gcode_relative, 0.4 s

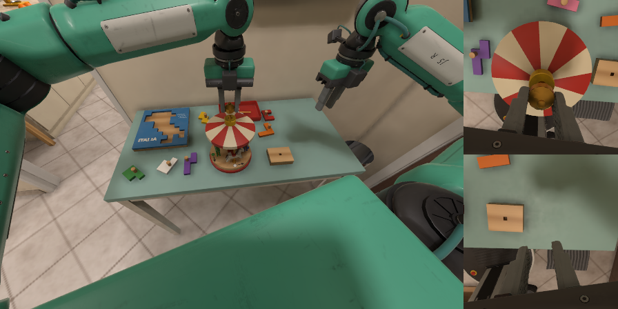R 386 -432 230, 0 0 -100, -5 -100 0, 27. L 468 -160 238, 0 0 -100, -34 -94 0, 28. Camera 123 -30 512, 55 -22 -81, -37 -93 0

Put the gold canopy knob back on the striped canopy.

T2 G91 G1 X-0.7 Y-1.1 Z-3.7 A0.0 B0.0 C0.0 S20.2
